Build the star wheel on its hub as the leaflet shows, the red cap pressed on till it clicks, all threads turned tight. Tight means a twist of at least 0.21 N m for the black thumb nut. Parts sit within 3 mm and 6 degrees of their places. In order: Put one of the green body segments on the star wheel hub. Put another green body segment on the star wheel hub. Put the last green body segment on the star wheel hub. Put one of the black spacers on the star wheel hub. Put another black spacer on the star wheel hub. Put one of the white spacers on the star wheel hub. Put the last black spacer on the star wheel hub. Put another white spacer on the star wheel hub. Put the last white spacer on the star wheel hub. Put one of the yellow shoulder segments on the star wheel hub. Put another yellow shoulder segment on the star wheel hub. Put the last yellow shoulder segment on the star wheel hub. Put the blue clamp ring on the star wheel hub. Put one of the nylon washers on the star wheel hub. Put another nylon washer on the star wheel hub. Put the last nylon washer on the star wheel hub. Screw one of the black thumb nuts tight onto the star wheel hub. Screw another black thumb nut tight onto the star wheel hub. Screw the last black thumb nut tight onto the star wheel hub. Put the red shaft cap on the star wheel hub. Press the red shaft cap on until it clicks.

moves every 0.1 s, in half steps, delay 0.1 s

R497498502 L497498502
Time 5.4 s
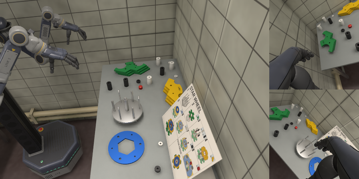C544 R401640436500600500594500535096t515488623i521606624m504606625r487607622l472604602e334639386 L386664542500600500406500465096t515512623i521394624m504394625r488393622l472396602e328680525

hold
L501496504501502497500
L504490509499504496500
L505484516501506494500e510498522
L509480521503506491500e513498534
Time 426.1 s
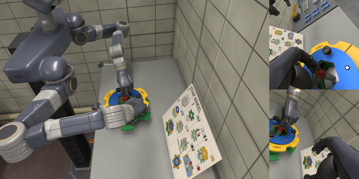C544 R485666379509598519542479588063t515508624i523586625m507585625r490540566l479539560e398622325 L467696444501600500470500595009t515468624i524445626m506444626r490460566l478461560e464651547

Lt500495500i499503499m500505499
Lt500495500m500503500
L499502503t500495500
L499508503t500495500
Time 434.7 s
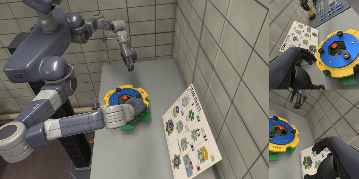C544 R485666380509598519542479588063t515508624i523586625m507585625r490540566l479539560e398622325 L474676485506599489459512590063t515492624i524414626m506415626r490460566l478461559e418648575

L514462591494492499500e443510501
L511466579494492499500e456508498
L509474561495492496500e465508497
L505482544495492496500e473508496
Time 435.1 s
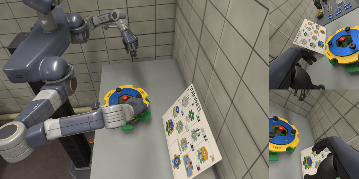C544 R485666380509598519542479588063t515508624i523586625m507585625r490540566l479539560e399622325 L478668504509598484453518586063t515492624i524414626m506415626r490460566l478461559e404650576

L501490523e489502498
hold
hold
hold
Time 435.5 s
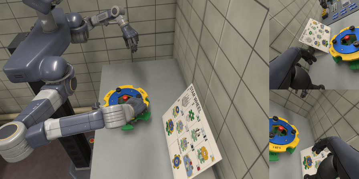C544 R485666380509598519542479588063t515508624i523586625m507585625r490540566l479539560e399622325 L478665510511598482450521584063t515492624i524414626m506415626r490460566l478461559e400651575

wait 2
L497500499
hold
L499500498
hold
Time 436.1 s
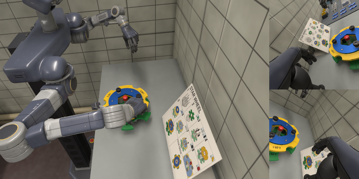C544 R485666380509598519542479588063t515508624i523586625m507585625r490540566l479539560e399622325 L479666510511598483450521584063t515492624i524414626m506415626r490460566l478461559e400651575

L497500499
hold
hold
hold
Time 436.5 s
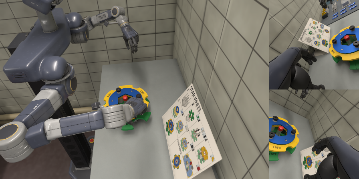C544 R485666380509598519542479588063t515508624i523586625m507585625r490540566l479539560e399622325 L479666510511598483450521584063t515492624i524414626m506415626r490460566l478461559e400651575

hold
hold
hold
hold
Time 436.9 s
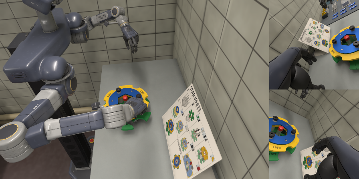C544 R485666380509598519542479588063t515508624i523586625m507585625r490540566l479539560e399622325 L479666510511598482450521584063t515492624i524414626m506415626r490460566l478461559e400651575

done
